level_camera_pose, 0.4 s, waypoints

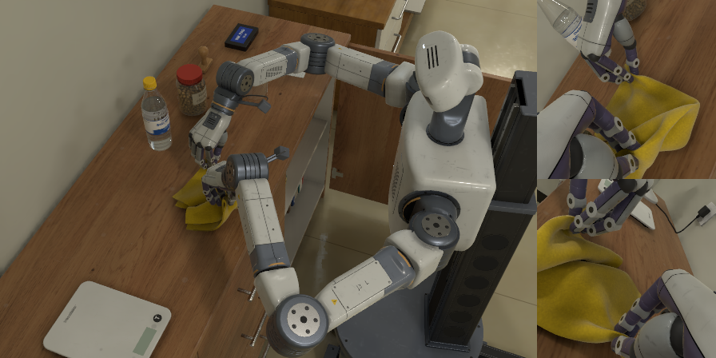R -146 1145 1057, -9 99 -14, -55 -17 -82, 1, tips 13 35 125, 18 50 125, 4 52 125, -12 47 122, -28 49 109. L -94 1116 927, 0 100 0, 58 0 -81, 0, tips 12 -38 124, 21 -51 126, 5 -53 126, -13 -47 122, -28 -50 110. Base. Camera 1987, 0 75 66, 100 0 0
R464786514491599486445483418001t500500500i500500500m500500500r500500500l500500500 L477779482500600500558500419000t500500500i500500500m500500500r500500500l500500500 B500500500

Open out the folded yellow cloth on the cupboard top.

R463781514491599486445483418000t506538481i501480490m501490495 Lt508467483i498520490m500512494
